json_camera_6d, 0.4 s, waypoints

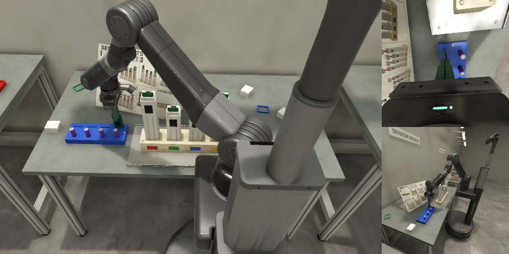R -320 -54 1182, -1 70 72, -2 72 -70, 1. Base. Camera 926, 2 -70 -72
{"arm": {"position": [-0.320, -0.054, 1.182], "rotation": [1.000, 0.021, -0.002, -0.016, 0.716, -0.698], "gripper": 0.001}, "base": [0.000, 0.000, 0.000]}

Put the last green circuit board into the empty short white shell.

{"arm": {"position": [-0.320, -0.059, 1.178], "rotation": [1.000, 0.021, -0.002, -0.016, 0.716, -0.698], "gripper": 0.000}, "base": [0.000, 0.000, 0.000]}
